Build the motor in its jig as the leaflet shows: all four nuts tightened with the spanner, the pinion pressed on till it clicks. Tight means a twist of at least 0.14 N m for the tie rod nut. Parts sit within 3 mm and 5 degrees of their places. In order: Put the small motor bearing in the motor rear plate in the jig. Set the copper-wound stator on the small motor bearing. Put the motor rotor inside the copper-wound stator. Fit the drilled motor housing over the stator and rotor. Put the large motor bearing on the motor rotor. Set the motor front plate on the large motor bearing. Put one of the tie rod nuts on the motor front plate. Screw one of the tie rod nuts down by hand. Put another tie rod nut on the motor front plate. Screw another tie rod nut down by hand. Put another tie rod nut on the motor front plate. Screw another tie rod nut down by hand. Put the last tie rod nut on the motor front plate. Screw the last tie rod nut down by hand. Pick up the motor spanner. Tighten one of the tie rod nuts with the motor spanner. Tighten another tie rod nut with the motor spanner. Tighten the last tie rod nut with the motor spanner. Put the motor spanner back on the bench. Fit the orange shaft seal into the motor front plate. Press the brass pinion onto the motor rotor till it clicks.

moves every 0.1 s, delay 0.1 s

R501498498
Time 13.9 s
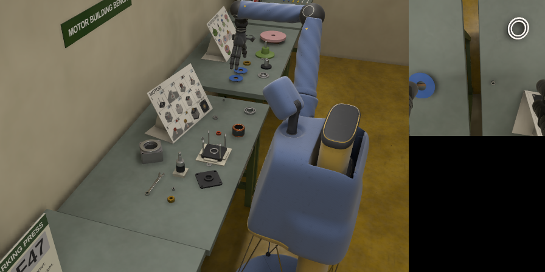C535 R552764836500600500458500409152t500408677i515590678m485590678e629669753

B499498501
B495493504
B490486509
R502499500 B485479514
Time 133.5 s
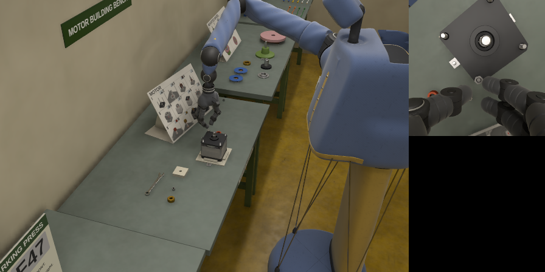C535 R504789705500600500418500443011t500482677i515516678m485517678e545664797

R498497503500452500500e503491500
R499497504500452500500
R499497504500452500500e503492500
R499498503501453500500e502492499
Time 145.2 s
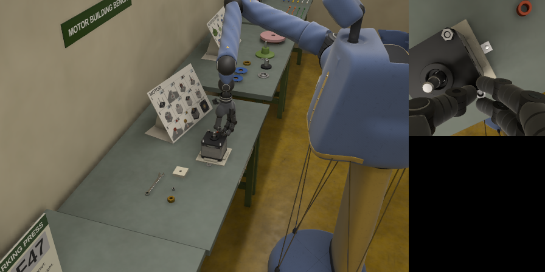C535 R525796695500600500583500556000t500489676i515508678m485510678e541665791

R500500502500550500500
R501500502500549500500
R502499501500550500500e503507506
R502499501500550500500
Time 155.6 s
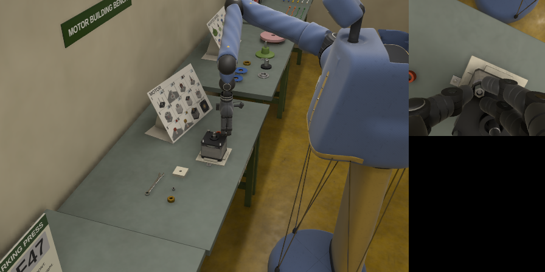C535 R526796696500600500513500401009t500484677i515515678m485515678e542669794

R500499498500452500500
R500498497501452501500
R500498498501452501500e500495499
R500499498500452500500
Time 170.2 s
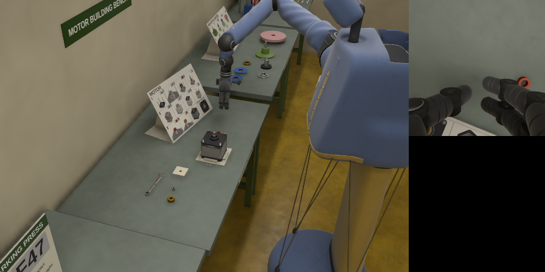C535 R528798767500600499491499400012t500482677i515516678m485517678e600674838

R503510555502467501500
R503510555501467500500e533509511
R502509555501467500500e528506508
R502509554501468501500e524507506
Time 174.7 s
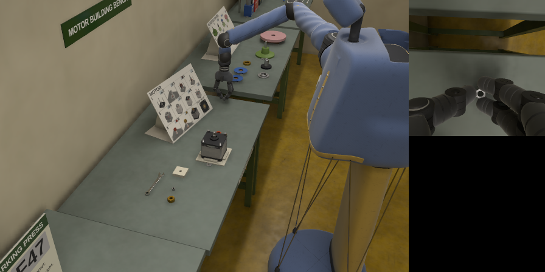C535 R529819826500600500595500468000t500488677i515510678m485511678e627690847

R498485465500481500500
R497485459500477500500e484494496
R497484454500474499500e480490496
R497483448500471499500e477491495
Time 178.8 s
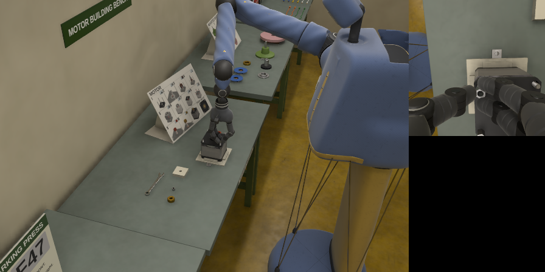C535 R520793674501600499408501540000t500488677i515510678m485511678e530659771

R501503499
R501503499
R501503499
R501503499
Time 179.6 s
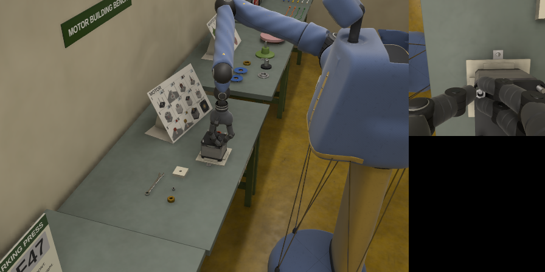C535 R520796674501600499408501540000t500488677i515510678m485510678e529662771

hold
Rt500503499
hold
R501500499
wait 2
R501500499500507501500e501499502
R501500499501516502500t500504498i500498499m500498499
R500499498501530501500i500497499m500497499
R499500498500543500500
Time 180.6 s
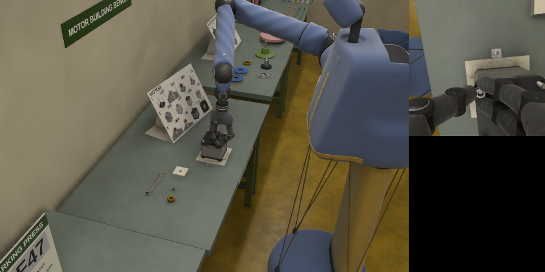C535 R520796674500600500413500549000t500488676i515510678m485510678e528661770

R499500499500548500500t500503499
R499499499500549500500e500509504
R499499499500550500500
R499499499500550500500
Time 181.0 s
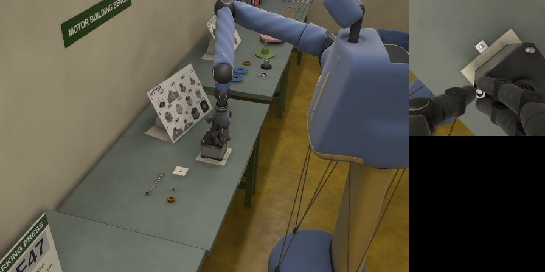C535 R519796674500600500462500593000t500488676i515509678m485509678e528665771

R499499499500550500500e500511504
R499500500500550500500
R499500501500550500500
R499499501500550500500e501510505
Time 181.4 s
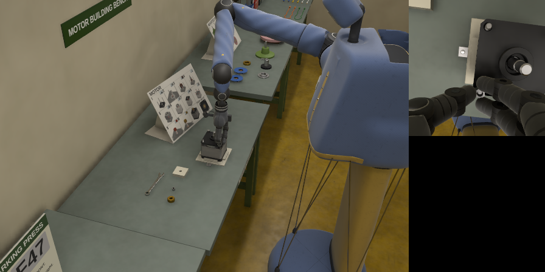C535 R518796674500600500535500594000t500488677i515509678m485509678e528669773

R500499501500549500500
R500499501500549500500e502508506
R500500501500550500500
R500499502500550500500
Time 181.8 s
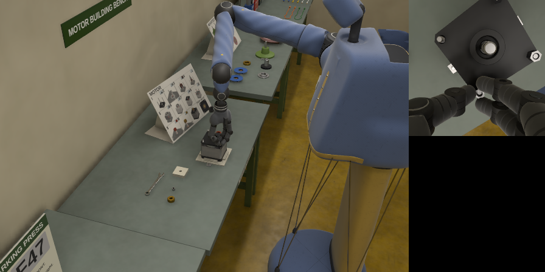C535 R518796674500600500589500546000t500487677i515508677m485509678e528673775

R501499502500550500500e501509504
R501499502500550500500
R502499501500549500500e502507506
R502500501500548500500
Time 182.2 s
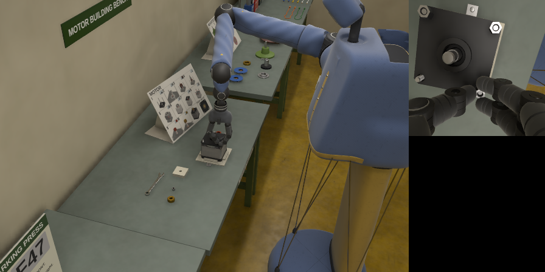C535 R518796675499600500596501474000t500488677i515508677m485510678e529676776

R502499501500548499500
R503499501500547499500e502507506
R503499500500546500500e501490501
R503499499500546500500e500486497
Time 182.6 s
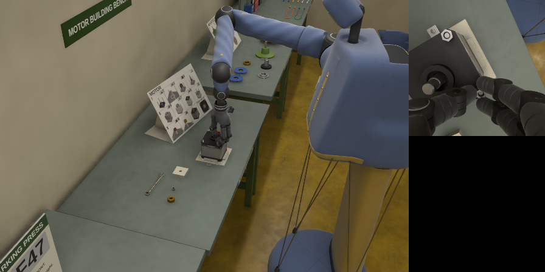C535 R518796676500600500556500417000t500489676i515509678m485510678e529679778

R503499499500546500500
R503499499499547500500e502505503
R503499499499548500500
R503499498500548499500
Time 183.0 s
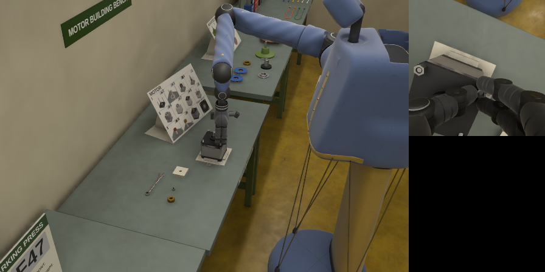C535 R519796676499600500491500400000t500489676i515509678m485511678e529677777

R503499498500548499500e500509501
R502499497500547500500
R502499497500546500500e500497500
R502499498499535500500e501486497
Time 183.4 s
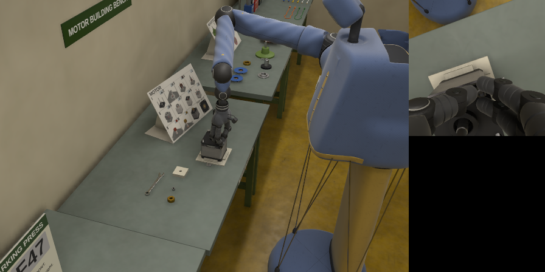C535 R520796676500600500434500425000t500489676i515509678m485510678e529680777

R501499498500518500500
hold
hold
hold
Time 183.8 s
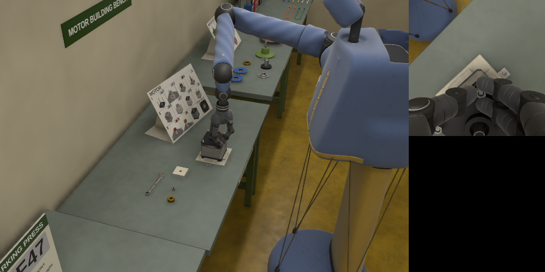C535 R520796675500600500409500458000t500489676i515509678m485510678e528676776

R501498499500496500500t500502499e502491502
R500497499500490500500t500499500i500502500m500501500e502482498
R500498500500477501500t500496500i500505500m500504500e502479495
R500498500500465501500t500495500i500506500m500505500
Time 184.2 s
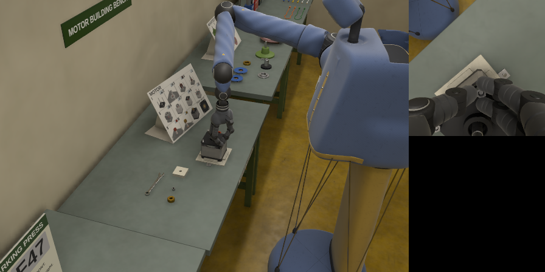C535 R520796675500600500413500451000t500488676i515509678m485510678e529672775

R500498500500459500500t500496500m500505500e502490500
R499499500501456500500m500502500
R499499499501454500500e500492497
R499499499500452500500
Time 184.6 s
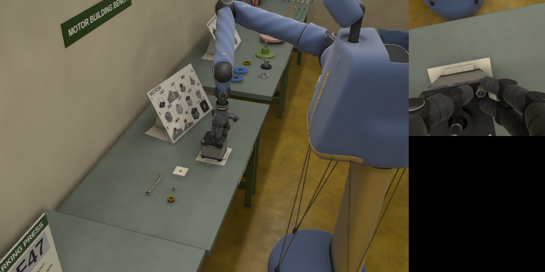C535 R519796676499600500453500412009t500483676i515515678m485515678e529666773

R499498499500452500500e502492500
R500499499500453500500
R500499498501454501500
R499499499501455501500e500502501
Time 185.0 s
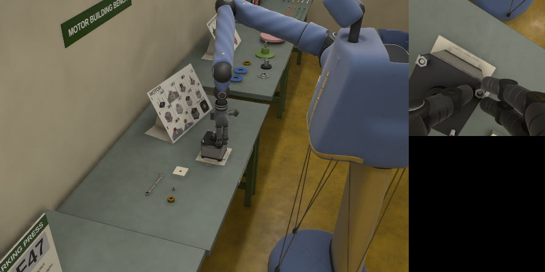C535 R519796676500600500522500403009t500483676i515515678m485515678e529662772

R499498498500455500500
R500499498500454500500
R500499498501452501500e500493496
R500499497501452501500
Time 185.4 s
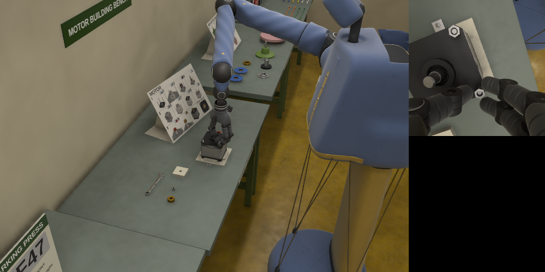C535 R518796675500600500579500438009t500483676i515515678m485515678e529662771

R501498496500452500500e501491497
R501499497500452500500e501490497
R501499498501451500500
R501498497501451500500
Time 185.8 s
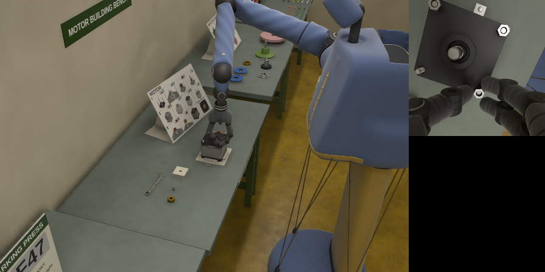C535 R518796675500600500600500496009t500483676i515515678m485515678e529657768

R502499498500450500500e501492497
R502499498500449501500
R502498497500450501500
R503499498500451500500e501491495
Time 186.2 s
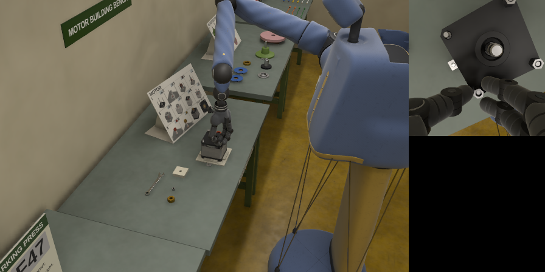C535 R518796674500600500570500571009t500483676i515515678m485515678e529653766

R503499499500450500500
R502498499500450500500
R502499499501450500500e501491495
R502499499500450501500
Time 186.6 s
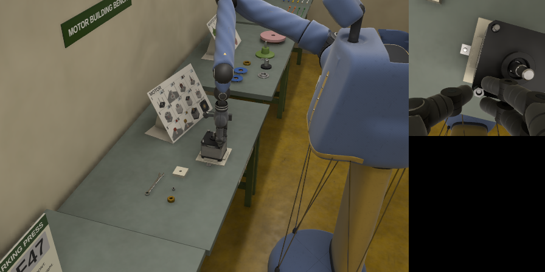C535 R519796674500600500504500600009t500483676i515515678m485515678e529649763

R503499499500451501500e502490496
R502499500500452500500
R501499499501453500500
R502501500501454500500e501493495
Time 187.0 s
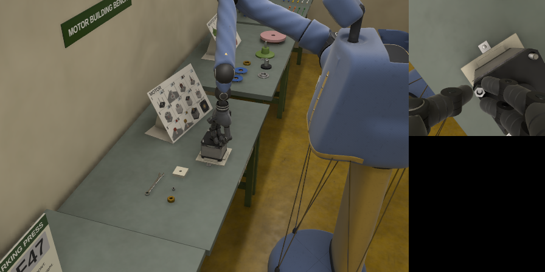C535 R519796674500600500436500577009t500483676i515515678m485515678e530644760

R502500500500468500500
R501499499500487500500
hold
R501499499500500500500
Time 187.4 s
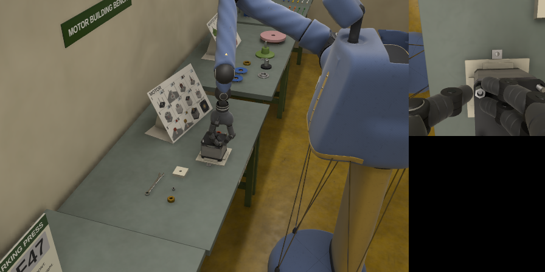C535 R520796674500600500408500540009t500483676i515515678m485515678e530641758

hold
Rt500502500i500498500m500498500
R500499498500502500500t500505500i500496500m500495500
R500499498500505500500
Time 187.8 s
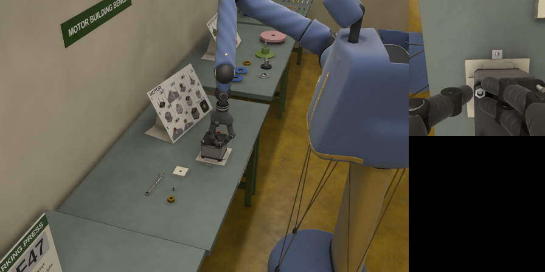C535 R520796674500600500408500540009t500484676i515515678m485515678e530641758

R500499498500519500500t500505500i500496500m500495500
R500499498500536500500t500499500i500496500m500495500e499508506
R500499498500546500500t500499500i500496500m500499500
R499499498500548500500t500503499i500500499m500498499
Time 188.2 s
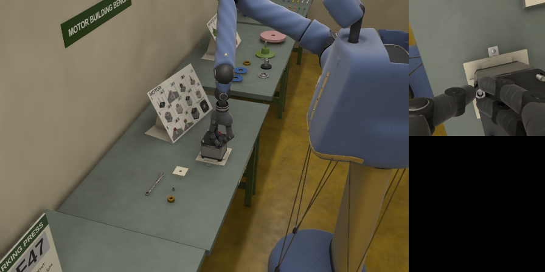C535 R519796674500600500423500564001t500487677i515511678m485510679e530643759

R499499498500549500500t500506498i500499499m500497498e498513508
R499499499500549500500t500506498
R500499499500548500500e499511506
R500499499500548500500
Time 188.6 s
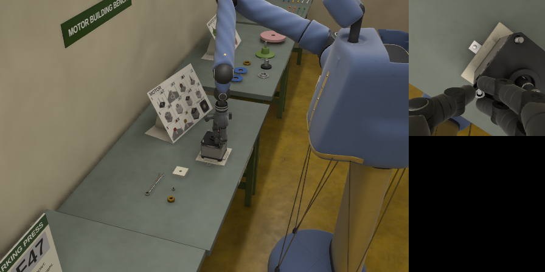C535 R519796674500600500485500599000t500487677i515510677m485510678e529648762

R499499500500548500500
R499499500500548500500e500511508
R500499501500548500500
R500499501500548500500e500511507
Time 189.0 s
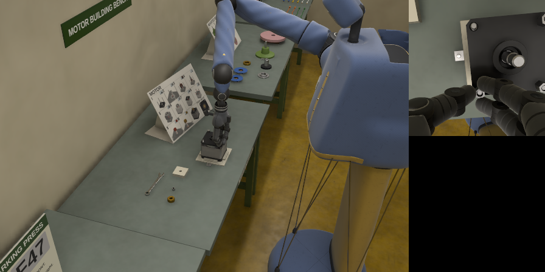C535 R518796674500600500553500584000t500487677i515510677m485509678e529653765

R500499501500549500500
R501499501500549500500e500511506
R501499501500548500500
R501498501500548500500e501510507
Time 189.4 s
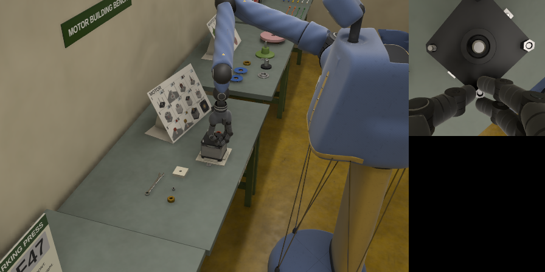C535 R518796674499600500596501528000t500487677i515509677m485509678e529657768

R502498501500549499500
R502499501500548499500e501509508
R502499501500548500500
R503499500500548500500
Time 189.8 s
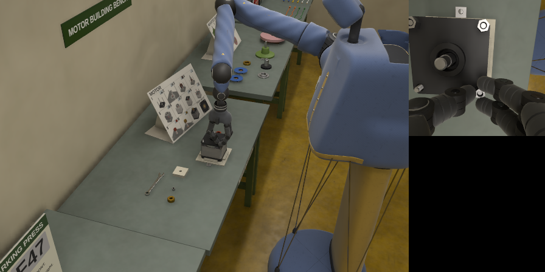C535 R518796675500600500594500466000t500487677i515510677m485509678e529661771

R503499500500548500500e501510507
R503499500500548500500
R503498499500548500500e500509504
R503498499500549499500
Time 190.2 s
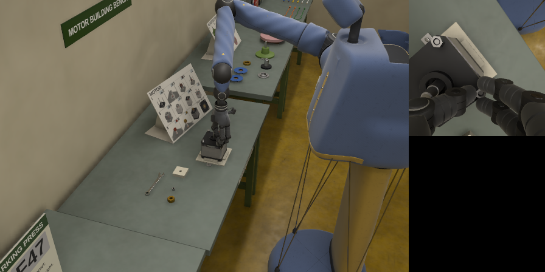C535 R518796676499600500541500409000t500488677i515510678m485510678e529665773

R503499498499549499500e501510505
R503499498499548500500
R503499498500548500500
R502499497500549500500e500509504
